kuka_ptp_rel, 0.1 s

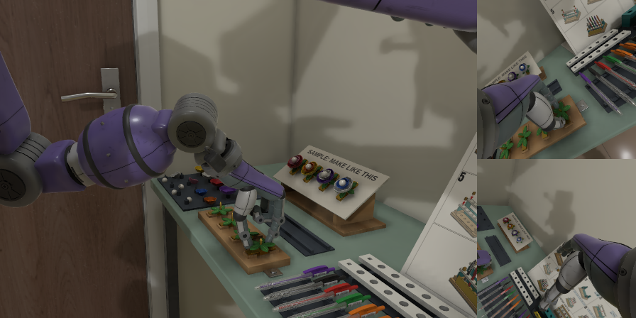R joints 89 44 -38 115 64 -102 35, 493 -163 372, 0 0 -100, 95 30 0, 96, tips 15 -12 123, 21 106 124, 4 106 125, -13 107 122. L joints 30 13 -35 112 -1 -80 30, 441 46 32, -1 0 -100, -99 14 1, 12, tips 15 -27 124, 15 -64 126, 6 -44 71, -10 -40 63. Torso joints 480. Base. Camera 83 -458 339, 51 82 -27, 85 -53 1

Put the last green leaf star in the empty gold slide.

L: GRIP(13.3)
